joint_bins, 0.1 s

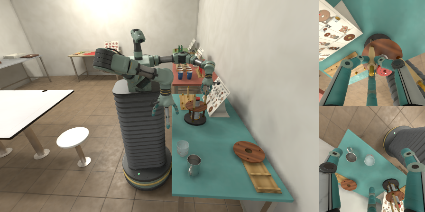R joints 38 133 -48 138 -89 78 80, 172 -472 375, 0 0 -100, 0 100 0, 142, tips 0 -82 147, 71 41 147, -71 41 147. L joints 95 4 -102 63 -111 98 -72, 580 -8 271, 0 0 -100, -17 -98 0, 14, tips 0 14 146, 13 -7 146, -14 -8 146. Torso joints 414. Base. Camera 97 -1179 867, 5 86 -50, 100 -8 -4

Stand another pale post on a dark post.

128 128 128 128 128 128 128 255 128 128 128 128 128 128 128 128 128 128 128 128 128 128 128 128 8 128 134 131 135 124 133 121 122 133 128 128 128 128
